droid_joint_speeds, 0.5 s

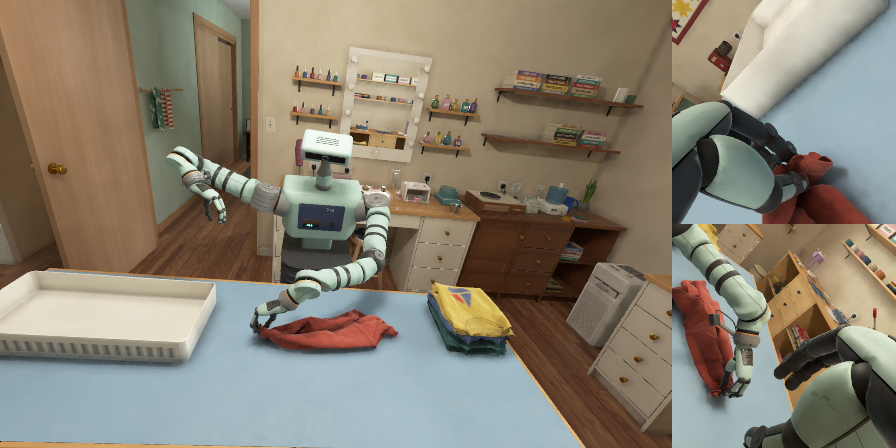R joints 103 125 -70 116 164 -72 -17, 406 -344 1112, 15 19 -97, 62 75 25, 44, tips 12 11 104, 18 68 106, 3 68 105. L joints 84 9 -51 57 95 -62 -9, 576 -179 839, 4 -17 -98, -21 96 -18, 1, tips 14 -34 103, 19 -48 105, 3 -48 105. Torso joints 161. Base. Camera 1281 -91 1514, -91 12 -41, 8 99 11

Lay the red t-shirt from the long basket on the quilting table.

[0.00, 0.00, 0.00, 0.00, 0.00, 0.00, 0.00, 0.45, 0.000, 0.000, 0.000, 0.000, 0.000, 0.000, 0.000, 0.000, 0.000, 0.00, -0.01, 0.00, -0.01, 0.00, 0.00, -0.01, 0.85, -0.005, 0.056, 0.021, 0.002, -0.035, 0.012, -0.001, -0.020, 0.006, 0.000, 0.000, 0.000, 0.000]
